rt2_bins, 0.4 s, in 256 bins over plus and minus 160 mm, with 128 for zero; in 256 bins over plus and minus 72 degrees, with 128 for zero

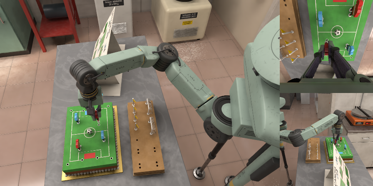R 735 45 149, -1 0 -100, 95 33 -1, 9. Base. Camera 461 481 907, 12 -60 -79, -98 -20 0

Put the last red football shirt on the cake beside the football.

0 130 128 122 128 128 128 240 128 128 128
